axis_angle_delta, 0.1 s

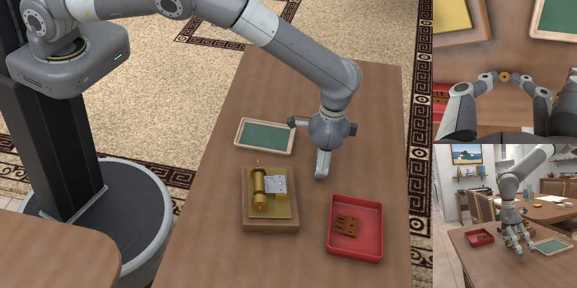R 769 166 24, 0 1 -100, -34 94 1, 23, tips 0 -25 176, 30 125 157, 0 21 178, -30 125 157. Camera 977 -683 898, -38 61 -69, 85 53 0

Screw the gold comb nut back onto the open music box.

position: -0.1 0.1 -0.2; rotation: 0.78 0.62 0.04 0.3; gripper: 0.6; thumb: 0.0 0.6 0.0; index: 0.0 0.0 0.0; middle: 0.0 -0.2 0.0; ring: 0.0 0.0 0.0
